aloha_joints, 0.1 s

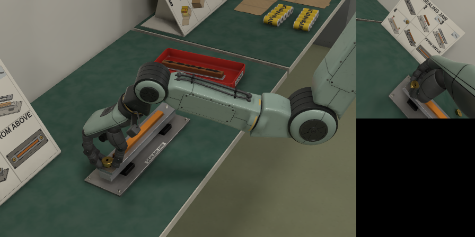R joints -42 16 92 -7 -72 11, 540 403 920, 0 0 -100, 86 51 0, 20, tips 19 36 148, 31 74 150, 9 75 150, -13 51 68. Torso joints 740. Camera -263 870 1737, 60 -52 -61, -68 -74 -4
[-0.726, 0.287, 1.613, -0.118, -1.262, 0.188, 0.17, 0.019, 0.036, 0.148, 0.031, 0.074, 0.150, 0.009, 0.075, 0.150, -0.013, 0.051, 0.068, 0.740]

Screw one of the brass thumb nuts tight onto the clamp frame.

[-0.761, 0.297, 1.598, -0.225, -1.294, 0.358, 0.04, 0.020, 0.046, 0.146, 0.030, 0.069, 0.149, 0.008, 0.070, 0.147, -0.013, 0.052, 0.068, 0.740]
